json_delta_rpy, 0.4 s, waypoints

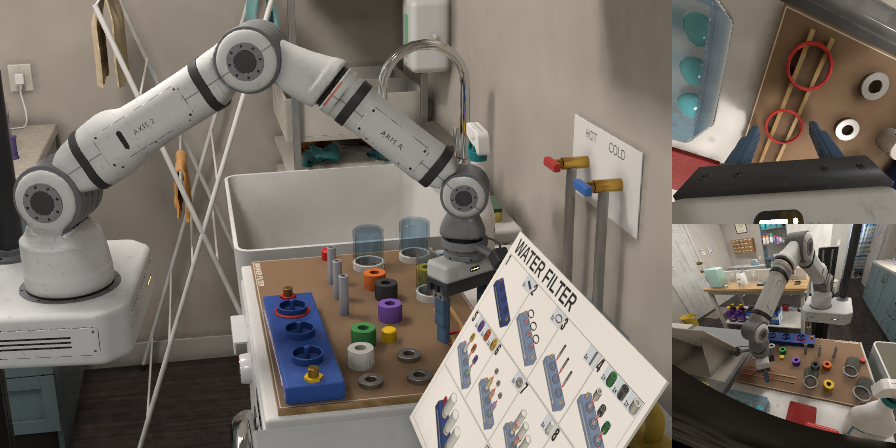R 694 -146 41, 0 0 -100, -85 -53 0, 70. Base. Camera 450 -1549 708, 3 94 -33, 100 -5 -3

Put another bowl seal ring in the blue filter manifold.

{"arm": {"position": {"x": -0.2, "y": 0.4, "z": -9.4}, "grip": 0.27}, "base": {"forward": 0.1, "left": 0.0, "turn_left": 0.0}}
